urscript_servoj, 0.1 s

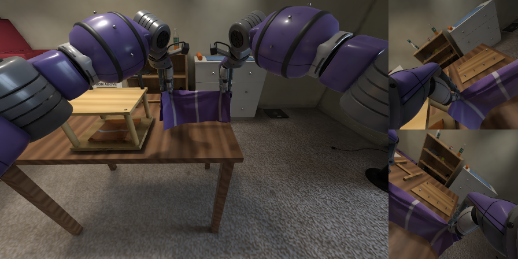R joints 143 19 -91 53 75 -65 35, 773 -112 175, 9 0 -100, 99 4 9, 0, tips 14 37 125, 19 49 125, 4 48 125, -13 47 122. L joints 137 15 -78 51 60 -74 41, 772 98 175, 9 1 -100, -99 -7 -9, 0, tips 18 -40 125, 23 -52 126, 4 -45 124, -12 -47 122. Torso joints 214. Base. Head 0 35. Camera 230 0 361, 82 0 -57, 0 -100 0
servoj([2.4883, 0.3307, -1.5910, 0.9166, 1.3107, -1.1265, 0.6112]) # right
rq_move(255) # right
set_thumb([0.014, 0.037, 0.125]) # right
set_index([0.019, 0.049, 0.125]) # right
set_middle([0.004, 0.048, 0.125]) # right
set_ring([-0.013, 0.047, 0.122]) # right
servoj([2.3944, 0.2645, -1.3656, 0.8983, 1.0497, -1.2840, 0.7164]) # left
rq_move(255) # left
set_thumb([0.018, -0.040, 0.125]) # left
set_index([0.023, -0.052, 0.126]) # left
set_middle([0.004, -0.045, 0.124]) # left
set_ring([-0.012, -0.047, 0.122]) # left
set_torso([0.214])
set_base([0.000, 0.000, 0.0000])
set_head([-0.0003, 0.6112])

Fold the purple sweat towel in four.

servoj([2.4700, 0.2448, -1.5716, 0.7477, 1.3124, -1.0826, 0.5286]) # right
set_thumb([0.017, 0.060, 0.116]) # right
set_index([0.020, 0.036, 0.119]) # right
set_middle([0.004, 0.042, 0.122]) # right
set_ring([-0.013, 0.048, 0.122]) # right
servoj([2.3955, 0.1964, -1.3530, 0.7286, 1.0448, -1.2114, 0.6287]) # left
set_thumb([0.017, -0.060, 0.116]) # left
set_index([0.020, -0.036, 0.119]) # left
set_middle([0.004, -0.041, 0.122]) # left
set_base([0.000, 0.000, 0.0001])
set_head([0.0016, 0.6123])
